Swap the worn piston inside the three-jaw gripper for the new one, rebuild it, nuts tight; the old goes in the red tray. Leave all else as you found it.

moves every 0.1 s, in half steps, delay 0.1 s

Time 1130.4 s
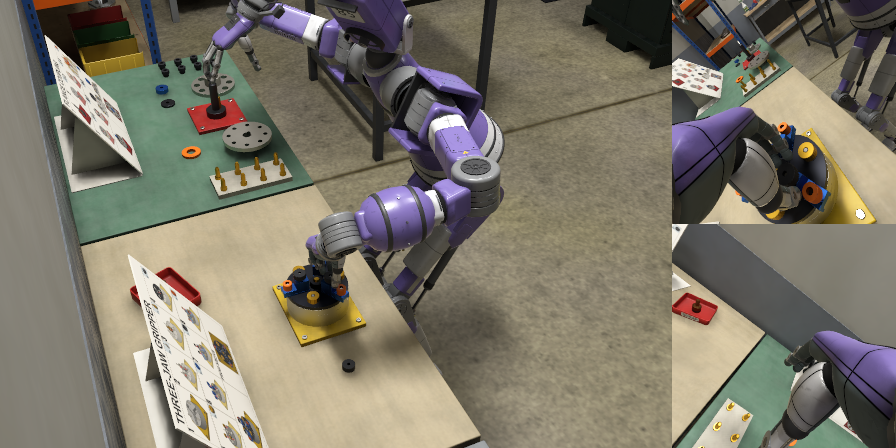C540 R434719659500600500410500457096t515488623i521606624m504606625r487607622e435709731 L492771535501600499547499412032t515477624i524430625m506430625r490460565e566720541

L501498502500382503500r500500501
L500498500498388501500
L498500501498392501500
L498500501500398503500
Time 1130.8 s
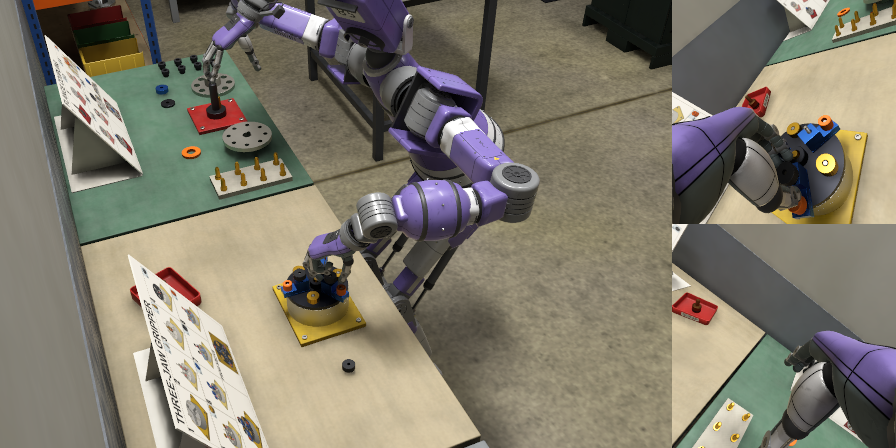C540 R434719659500600500410500457096t515488623i521606624m504606625r487607622e435709731 L492771535502600500597498477031t515477624i524431625m506430625r490460566e584729548

L500498503500398503500e517512512
L500498500498396501500
L497498500498394501500
L498502501500386500500
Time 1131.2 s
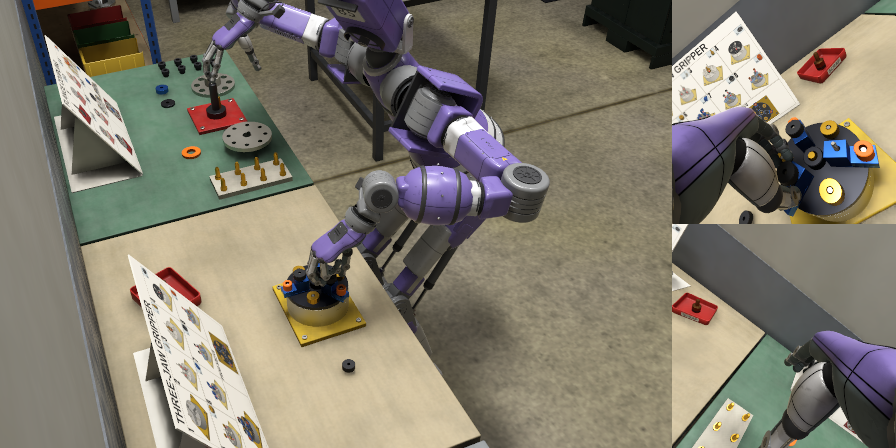C540 R434719659500600500410500457096t515488623i521606624m504606625r487607622e436709731 L492771535501600500588499548031t515477624i524431625m506430625r490460566e588731550

L498500501500382500500
L499500498499376498500
L499500498499378498500
L497502500500378497500e373452478
